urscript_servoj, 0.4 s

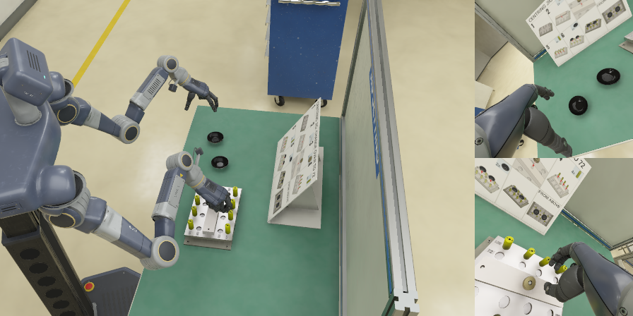R joints 17 47 -73 90 7 -103 87, 513 -83 98, 0 0 -100, 82 -57 0, 32, tips 14 23 124, 24 70 125, 6 69 125, -10 41 63, -22 39 57. L joints 26 45 8 71 23 -91 -47, 580 391 151, 0 0 -100, -94 34 0, 96, tips 15 12 123, 23 -106 124, 6 -106 125, -10 -40 66, -21 -39 60. Torso joints 670. Base. Camera 292 -1068 1394, 20 66 -72, 95 -31 -2
servoj([0.3042, 0.8118, -1.2786, 1.5707, 0.1234, -1.7931, 1.5149]) # right
rq_move(171) # right
set_thumb([0.014, 0.023, 0.124]) # right
set_index([0.024, 0.070, 0.125]) # right
set_middle([0.006, 0.069, 0.125]) # right
set_ring([-0.010, 0.041, 0.063]) # right
set_little([-0.022, 0.039, 0.057]) # right
servoj([0.4542, 0.7812, 0.1312, 1.2401, 0.4048, -1.5892, -0.8154]) # left
rq_move(0) # left
set_thumb([0.015, 0.012, 0.123]) # left
set_index([0.023, -0.106, 0.124]) # left
set_middle([0.006, -0.106, 0.125]) # left
set_ring([-0.010, -0.040, 0.066]) # left
set_little([-0.021, -0.039, 0.060]) # left
set_torso([0.670])
set_base([0.000, 0.000, 0.0000])

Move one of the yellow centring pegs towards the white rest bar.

servoj([0.5792, 0.8052, -1.3615, 1.6618, 0.1654, -1.6379, 1.2981]) # right
set_thumb([0.015, 0.024, 0.124]) # right
set_index([0.024, 0.071, 0.125]) # right
set_middle([0.006, 0.070, 0.125]) # right
set_ring([-0.010, 0.041, 0.065]) # right
set_little([-0.021, 0.038, 0.058]) # right
servoj([0.4545, 0.7831, 0.1310, 1.2393, 0.4045, -1.5901, -0.8151]) # left
set_little([-0.021, -0.039, 0.061]) # left
set_base([0.000, 0.000, 0.0005])
